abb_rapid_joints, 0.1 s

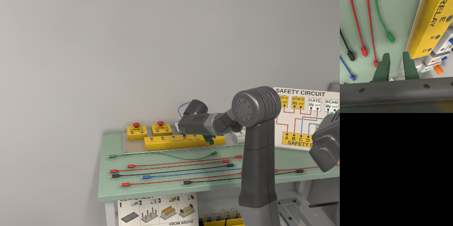R joints -22 22 92 -38 60 -57, 569 17 937, 37 -43 -82, 93 19 32, 23. Torso joints 275. Base. Camera -498 411 1575, 89 -17 -41, -18 -98 2
MoveAbsJ [-21.6,21.5,92.0,-38.4,60.3,-57.3], vmax, fine, tool0;
g_MoveTo 22.6;
Set_torso [274.8];
Set_base [0.0,0.0,0.0];

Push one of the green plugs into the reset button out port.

MoveAbsJ [-23.4,23.6,93.3,-42.7,61.8,-60.2], vmax, fine, tool0;
Set_base [0.2,-0.2,0.0];
